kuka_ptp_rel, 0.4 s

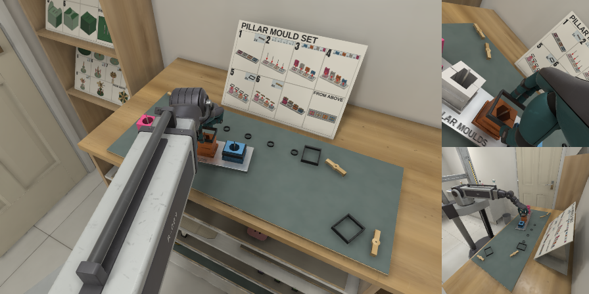R joints -36 84 25 -5 -47 8, 547 368 111, 2 0 -100, 86 50 2, 48, tips 14 16 122, 23 78 123, 6 78 123, -8 29 64, -17 31 57. Torso joints 708. Base. Camera 158 -107 710, 46 49 -74, 70 -71 -3

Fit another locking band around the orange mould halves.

PTP_REL {A1 -0.15, A2 -0.47, A3 0.2, A4 -0.17, A5 0.45, A6 0.26}
GRIP(32.4)
SET_thumb({thumb_x 1.0, thumb_y -0.2, thumb_z 0.1})
